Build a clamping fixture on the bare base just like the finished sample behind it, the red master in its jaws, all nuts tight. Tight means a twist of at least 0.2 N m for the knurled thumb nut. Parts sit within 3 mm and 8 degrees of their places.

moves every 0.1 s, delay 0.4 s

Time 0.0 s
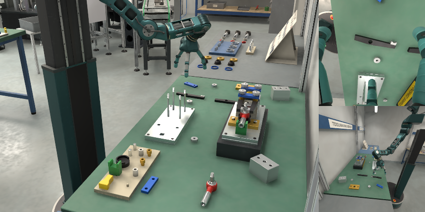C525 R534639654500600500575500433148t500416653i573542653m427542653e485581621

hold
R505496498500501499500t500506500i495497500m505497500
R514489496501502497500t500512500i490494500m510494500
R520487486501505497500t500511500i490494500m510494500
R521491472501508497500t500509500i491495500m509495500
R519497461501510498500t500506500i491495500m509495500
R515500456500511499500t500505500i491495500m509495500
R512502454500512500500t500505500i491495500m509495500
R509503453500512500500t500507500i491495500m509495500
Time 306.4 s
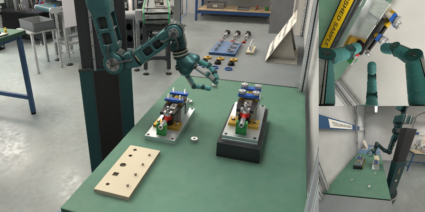C525 R551619556580558485560420504035t500469652i520512651m480512651e458602574

R474503480471482515500t500499501
R475507481475482519500
R481521485480482524500
R489537490487482527500
R496547493499489528500
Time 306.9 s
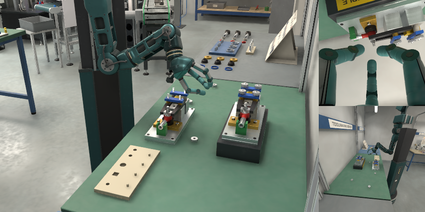C525 R541620544574563476560454565031t500474652i520511652m480512651e449603576

R499552495508497528500
R501549496512501529500
R502546498513501530500
R502539499512501527500
R501533499509501521500
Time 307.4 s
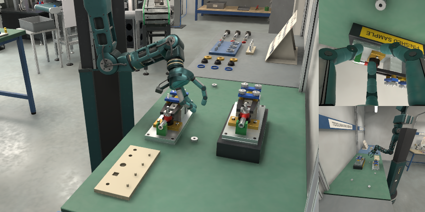C525 R534641538543589482553492584036t500474652i523513652m478513652e455603574

R500524499506500513500
R499516500
R498508501
R499503501
hold
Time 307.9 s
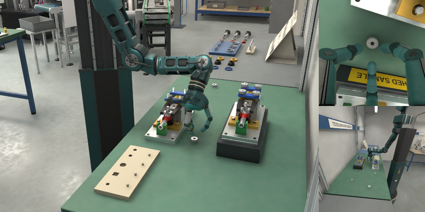C525 R534661538501600500556500583036t500474652i523513652m477513652e479596568

hold
R500506499
R500513499
R500514499
R500512500
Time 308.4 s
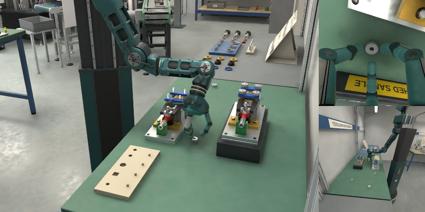C525 R533663538500600500556500583036t500474652i523513652m477513652e480595568

R500507500
hold
R500500500
hold
Rt500502500i498499500m502499500
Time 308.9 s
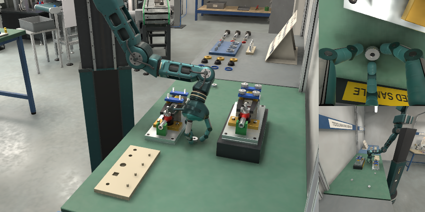C525 R533669538500600500556500583036t500474652i523513652m477513652e481595567

Rt500504500i496498500m503498500
hold
Rt500504500i496498500m504498500
Rt500504500i496498500m504498500
Ri496498500
Ri499500500m504498500
Rt500501500i499499500m501500500
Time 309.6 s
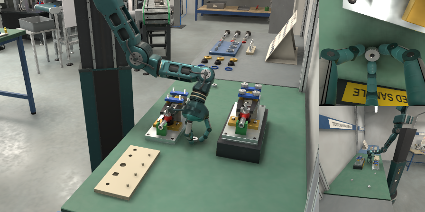C525 R533669538500600500556500583028t500478652i519511652m481511652e481595567

Rt500508497i489494495m510494495
Rt500516492i479488488m519489488
Rt500521489i473484482m525485483
Ri474485483
hold
hold
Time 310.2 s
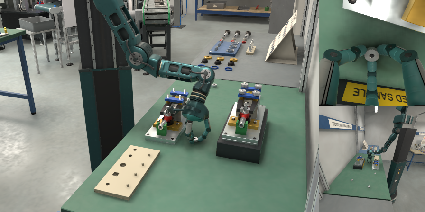C525 R533669538500600500556500583021t500481652i516509652m484509652e481595567

R500487500499501498500
R500472500498501495500
R498461501496500490500
R497454501494499486500
R497452501493500485500
R498454501492500484500
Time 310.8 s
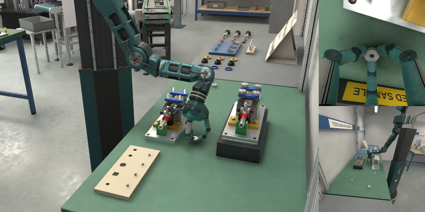C525 R534665538502600499557500582020t500481652i516509652m485509651e478596568

R499454501492500484500
R499453501493500484500
R499459501495500488500
R499468500497500492500
R500482500498500496500
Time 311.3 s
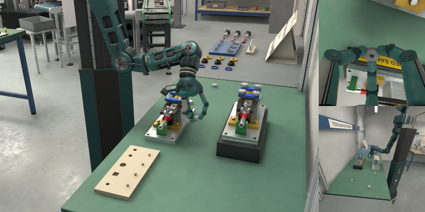C525 R533641538529595487555494583020t500481652i516509652m485509651e463601573

hold
hold
hold
hold
B495500500
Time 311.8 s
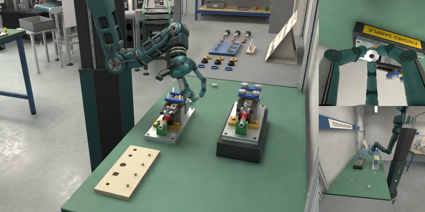C525 R533624538544588481554491584020t500481652i516509652m485509651e460602574

B487500499
R500499501i475485483m523486485 B478500498
B470500497
B461500497
R499499503 B454500496
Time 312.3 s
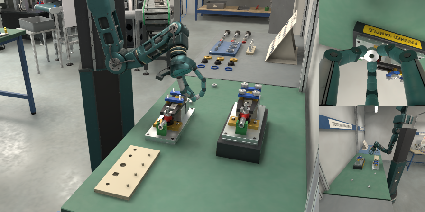C525 R533625539544588481554491583020t500481652i516509652m485509651e459602576

B447500495
B441500494
B437500494
B434500493
B432501492
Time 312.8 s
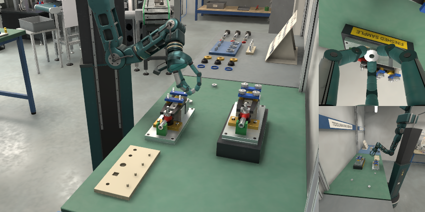C525 R529624557543588480555491583020t500481652i516509652m485509651e456602598

B431501492
B431500494
B432500495
B435500493
B439501493
